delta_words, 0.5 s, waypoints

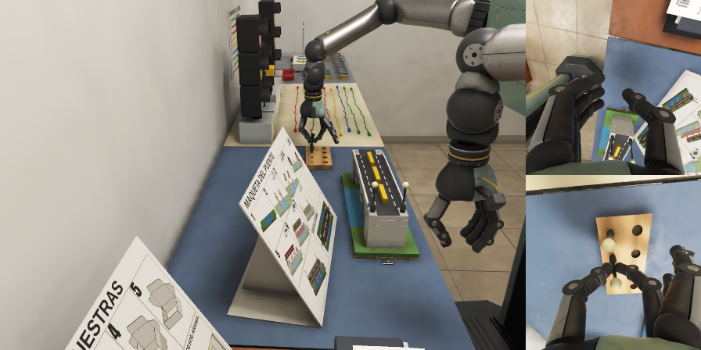R 162 562 1491, 0 100 0, 100 0 -8, 1, tips 0 -9 145, 23 84 141, 0 9 146, -23 85 142. L 328 433 642, 6 100 0, -100 6 -2, 25, tips 0 22 145, 23 -21 147, 0 -21 147, -23 -21 147. Base. Camera 636, -1 43 90, 100 3 0

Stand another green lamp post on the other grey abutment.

R right 4 up 77 near 8 tipaway 0 close 1t500505498i500500501m500493497r500500500 L open 1t500501500i500500501m500500500r500500500 B500500500
